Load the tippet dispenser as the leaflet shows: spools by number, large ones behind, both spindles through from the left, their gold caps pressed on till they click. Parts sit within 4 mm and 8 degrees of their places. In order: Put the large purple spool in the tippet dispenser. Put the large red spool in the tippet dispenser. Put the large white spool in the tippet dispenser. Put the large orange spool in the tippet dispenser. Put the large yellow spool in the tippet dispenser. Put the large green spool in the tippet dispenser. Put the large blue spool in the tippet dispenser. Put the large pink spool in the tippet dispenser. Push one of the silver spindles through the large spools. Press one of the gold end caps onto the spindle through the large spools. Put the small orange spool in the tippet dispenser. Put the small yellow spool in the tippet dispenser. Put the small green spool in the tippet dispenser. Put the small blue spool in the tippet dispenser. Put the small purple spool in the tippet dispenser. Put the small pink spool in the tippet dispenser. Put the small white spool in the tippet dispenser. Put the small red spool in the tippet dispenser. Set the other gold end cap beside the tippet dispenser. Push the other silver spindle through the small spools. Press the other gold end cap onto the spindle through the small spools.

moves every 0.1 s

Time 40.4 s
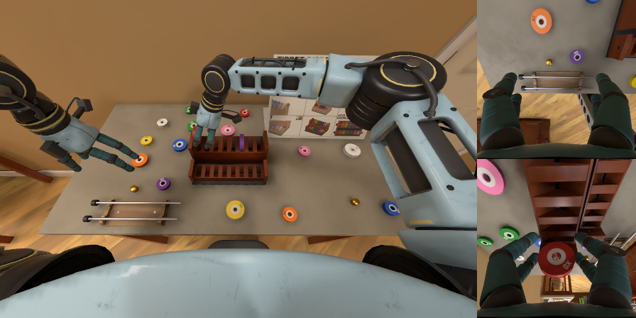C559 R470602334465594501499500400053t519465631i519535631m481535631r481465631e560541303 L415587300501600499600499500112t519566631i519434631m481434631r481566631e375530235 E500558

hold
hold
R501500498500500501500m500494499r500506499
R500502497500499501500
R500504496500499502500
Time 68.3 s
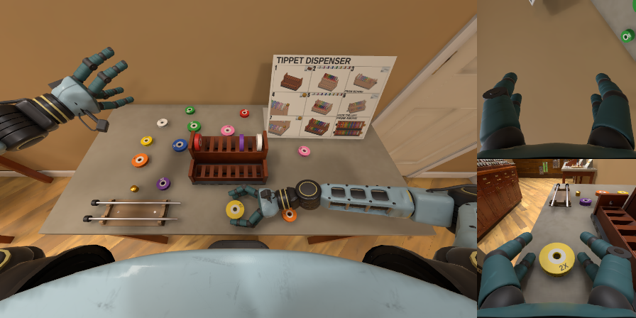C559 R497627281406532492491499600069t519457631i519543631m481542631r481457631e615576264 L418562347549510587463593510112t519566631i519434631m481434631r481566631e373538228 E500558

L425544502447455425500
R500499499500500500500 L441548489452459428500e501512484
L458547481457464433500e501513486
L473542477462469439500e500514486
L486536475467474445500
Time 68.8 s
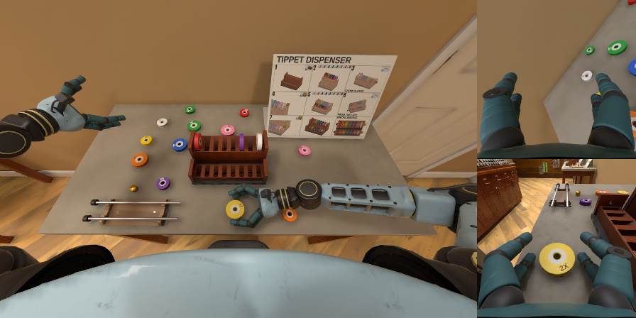C559 R497627281406533492491499600069t519457631i519543631m481542631r481457631e615576265 L394581345521540589567561457112t519566631i519434631m481434631r481566631e374542221 E500558

L496529477472479453500e501507492
L502523480477484462500
L504515485483489472500
L504508490489493482500
hold
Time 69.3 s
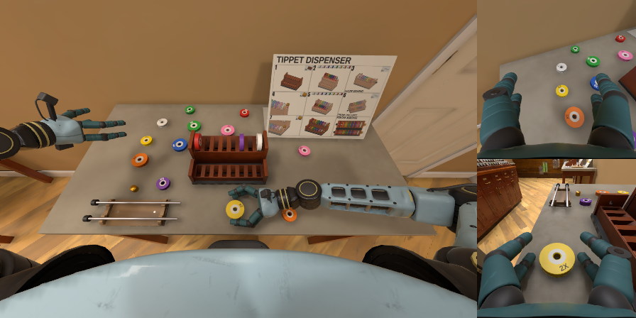C559 R497627281406533492491499600069t519457631i519543631m481542631r481457631e615576265 L394591337527555579594503466112t519566631i519434631m481434631r481566631e374543219 E500558

hold
hold
L501499499500500500500
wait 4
L501498498
hold
hold
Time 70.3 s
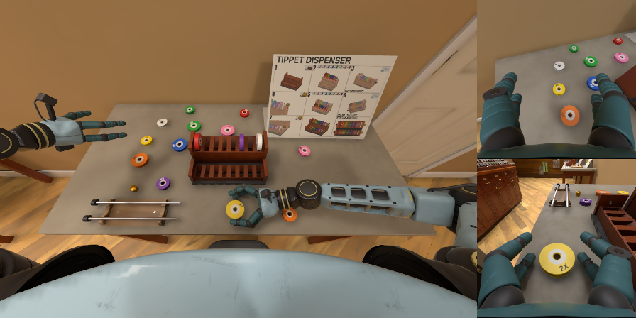C559 R497627281406533492491499600069t519457631i519543631m481542631r481457631e615576265 L395591336528556578594499467112t519566631i519434631m481434631r481566631e374543219 E500558

L501499498
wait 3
L505505497500502500500t500498501i500502501m500502501r500498501
L509511495501504499500t500492503i500512504m500512504r500488504
L515519492502507499500t500496500i500505500m500505500r500496500
L517524490502508499500t500492499i500508499m500508499r500492499
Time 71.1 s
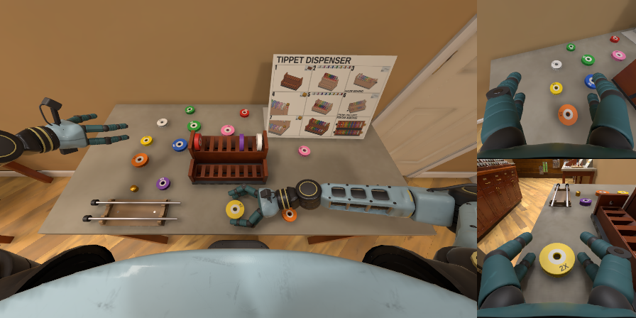C559 R497627281406533492491499600069t519457631i519543631m481542631r481457631e615576265 L397594335531555578593499463104t519561633i519441633m481441633r481559633e374544218 E500558

L518529488502510499500t500493498i500506498m500506498r500494498
L517533488502511499500t500496501i500506501m500506501r500493501
L515536489502512499500t500485501i500525501m500525501r500475501
L512538490502512499500t500491499i500507499m500507499r500493499
L509539493502511499500t500493498i500505498m500505498r500495498
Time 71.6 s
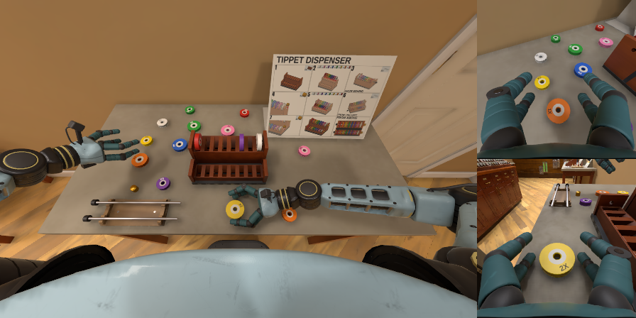C559 R497627281406533492491499600069t519457631i519543631m481542631r481457631e615576265 L404608331544552573586499449071t519546632i519458633m481458633r481542633e374551219 E500558

L505540495502509499500t500499499i500501498m500501498r500499498
L502538497502506500500t500487499i500520497m500520497r500480497
L501534498t500499500i500499500m500499500r500501500
L501527499i500495500m500495500r500505500e500512510
R501500499 L501521499
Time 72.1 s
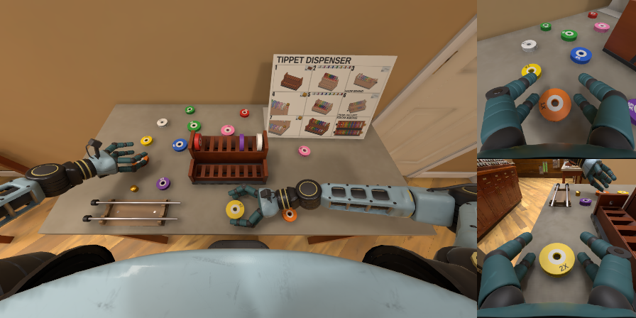C559 R497627281406533492491499600069t519457631i519543631m481542631r481457631e615576265 L405624330550550571582499442065t519542631i519461631m481461631r481539631e373558224 E500558

L500512499
L500506499
hold
hold
hold
L500500499
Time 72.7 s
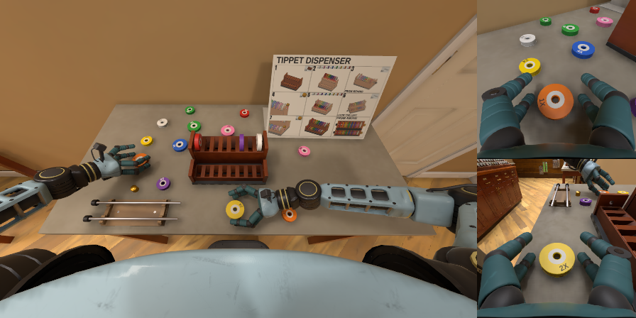C559 R497627281406533492491499600069t519457631i519543631m481542631r481457631e615576264 L405627330550550571582500442071t519544631i519456631m481456631r481544631e373560225 E500558

L499502498t500496500i500504500m500504500r500497500
Lt500493500i500510500m500510500r500490500
L499502498t500497500i500503500m500503500r500497500
Lt500492499i500512499m500512499r500488499
Lt500501500i500498500m500498500r500502500
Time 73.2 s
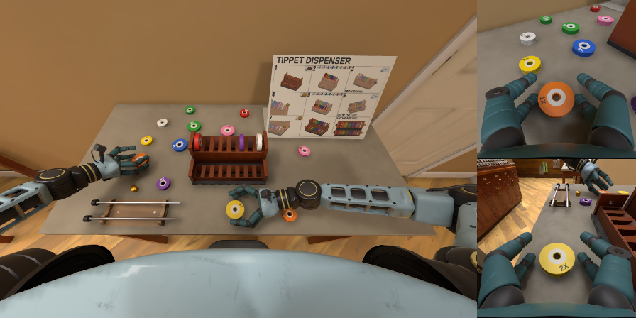C559 R497627281406533492491499600069t519457631i519543631m481542631r481457631e615576265 L404628329550550571582500442055t519536631i519465631m481464631r481536631e373560225 E500558

hold
Lt500503500i500496500m500497500r500503500
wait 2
Lt500493500i500510499m500510499r500490499
Lt500496500i500503500m500504500r500496500
Lt500491500i500513499m500512499r500488499
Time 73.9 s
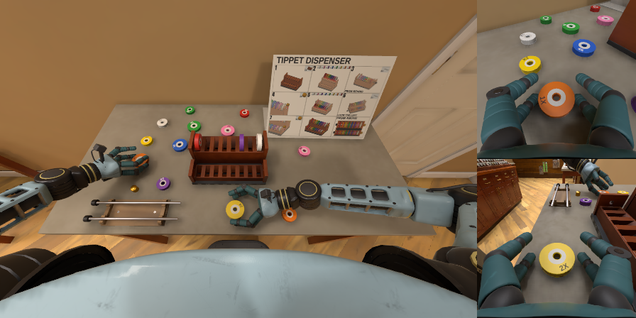C559 R497627281406533492491499600069t519457631i519543631m481542631r481457631e615576265 L404628329550550571582500442052t519535631i519467631m481464631r481536631e373560225 E500558

Lt500501500i500498500m500501500r500499500
Lt500502500
hold
Lm500501500
hold
Lr500498500
hold
L501496499m500502500
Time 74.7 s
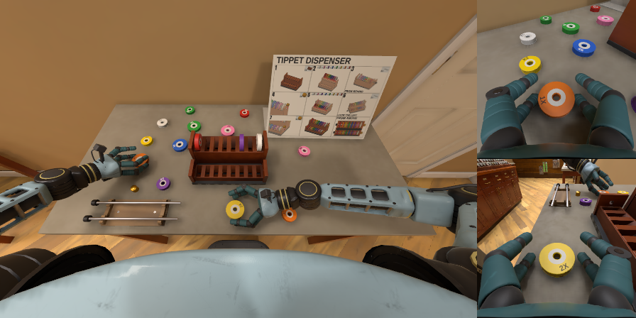C559 R497627281406533492491499600069t519457631i519543631m481542631r481457631e615576265 L404628329550550571582500442054t519535631i519465631m481464631r481536631e373560225 E500558

L501490499
L501485499
L501481498r500497500
L501483498
L501489499500501500500m500503500
